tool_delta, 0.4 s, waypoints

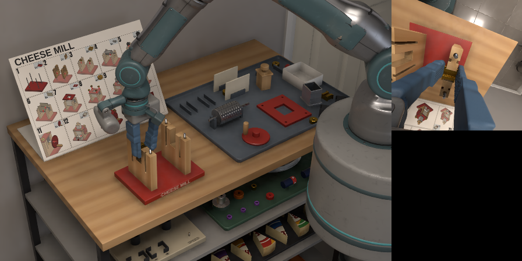R -141 1040 1333, 0 100 0, -79 0 -61, 26. Base. Camera 1165, 0 59 81, 100 -1 0

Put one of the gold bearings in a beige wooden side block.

R500500511500500500474 B500500500
